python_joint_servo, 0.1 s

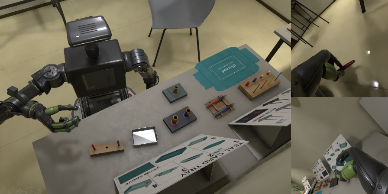R joints 82 62 -38 122 92 -41 107, 409 -101 967, 0 100 1, 100 0 1, 29, tips 15 25 124, 24 68 125, 6 69 125, -10 40 66, -21 39 60. L joints -19 22 -18 77 -2 -85 154, 116 372 90, 0 0 -100, 68 -73 0, 3, tips 16 -33 125, 16 -57 126, 6 -45 64, -10 -42 57, -21 -41 52. Torso joints 7. Base. Camera 818 19 1640, -52 17 -84, 27 96 3
right.servo_j([1.433, 1.074, -0.668, 2.123, 1.612, -0.712, 1.859])
right.gripper.move(0.029)
right.move_thumb(0.015, 0.025, 0.124)
right.move_index(0.024, 0.068, 0.125)
right.move_middle(0.006, 0.069, 0.125)
right.move_ring(-0.010, 0.040, 0.066)
right.move_little(-0.021, 0.039, 0.060)
left.servo_j([-0.334, 0.382, -0.308, 1.337, -0.038, -1.479, 2.687])
left.gripper.move(0.003)
left.move_thumb(0.016, -0.033, 0.125)
left.move_index(0.016, -0.057, 0.126)
left.move_middle(0.006, -0.045, 0.064)
left.move_ring(-0.010, -0.042, 0.057)
left.move_little(-0.021, -0.041, 0.052)
torso.move(0.007)
base.move(0.000, 0.000, 0.000)

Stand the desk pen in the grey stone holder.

right.servo_j([1.431, 1.076, -0.668, 2.125, 1.611, -0.711, 1.859])
right.move_index(0.024, 0.069, 0.125)
left.servo_j([-0.378, 0.423, -0.304, 1.469, -0.009, -1.560, 2.693])
left.gripper.move(0.000)
left.move_thumb(0.017, -0.041, 0.122)
left.move_index(0.018, -0.049, 0.123)
left.move_ring(-0.010, -0.041, 0.058)
torso.move(0.008)
base.move(0.000, 0.000, -0.001)
